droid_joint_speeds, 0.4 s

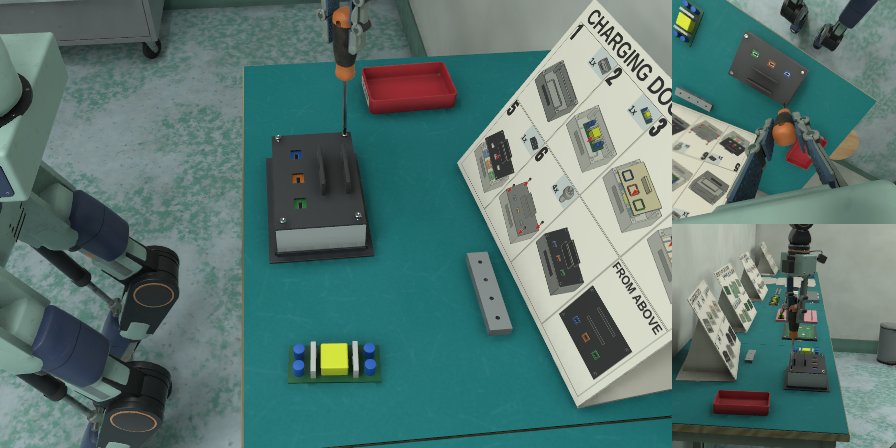R joints 20 24 33 98 -15 62 151, 510 46 236, 1 -1 -100, -72 69 -1, 31. Torso joints 355. Base. Camera 435 -707 687, 6 67 -74, 100 -8 0

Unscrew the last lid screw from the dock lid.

[0.30, 0.12, 0.40, -0.03, -0.23, 0.06, -1.73, 1.00, 0.001, 0.000, 0.000, 0.000]
